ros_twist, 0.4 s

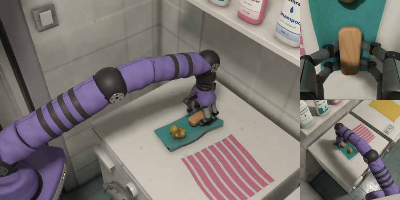R 617 371 39, 0 0 -100, -73 68 0, 31, tips 19 -23 146, 18 24 146, -18 23 146, -18 -24 146. Camera 571 -466 941, -12 70 -71, 99 15 -2

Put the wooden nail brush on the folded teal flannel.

twist: {linear: {x: 0.000, y: 0.000, z: 0.000}, angular: {x: 0.00, y: 0.00, z: 0.00}}
gripper: {position: 0.040}
thumb: {thumb_x: 0.000, thumb_y: -0.023, thumb_z: 0.003}
index: {index_x: 0.000, index_y: 0.026, index_z: 0.004}
middle: {middle_x: 0.000, middle_y: 0.028, middle_z: 0.004}
ring: {ring_x: 0.000, ring_y: -0.026, ring_z: 0.004}
